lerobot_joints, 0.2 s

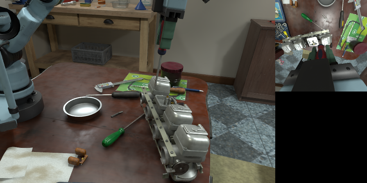R joints 35 45 68 -2 96 168, 394 -283 268, -11 3 -99, 38 92 -2, 32. Camera 26 -741 424, 47 74 -48, 85 -52 3
{"j1.pos": 34.6, "j2.pos": 44.9, "j3.pos": 68.1, "j4.pos": -2.5, "j5.pos": 96.3, "j6.pos": 167.8, "grip.pos": 34}

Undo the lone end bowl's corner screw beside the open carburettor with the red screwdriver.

{"j1.pos": 34.6, "j2.pos": 45.1, "j3.pos": 67.7, "j4.pos": -2.5, "j5.pos": 96.3, "j6.pos": 167.8, "grip.pos": 23}
